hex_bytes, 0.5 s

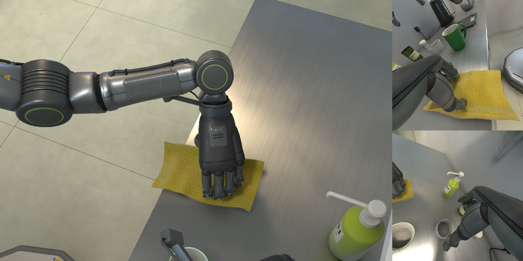R 73 745 135, 0 100 0, 93 0 38, 114, tips 18 -13 147, 25 124 148, 5 125 149, -15 125 145, -33 123 122. L -8 946 420, -8 100 -3, -14 2 99, 61, tips 16 -16 148, 25 -95 149, 5 -95 149, -15 -95 145, -33 -97 130. Camera 965, -3 87 49, 100 3 0

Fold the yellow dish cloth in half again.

8007FF8008008008000008008008008008008008008008008008008008008008008077FF7D981780F7D376181F7F4805800800800809812800800800800800800800
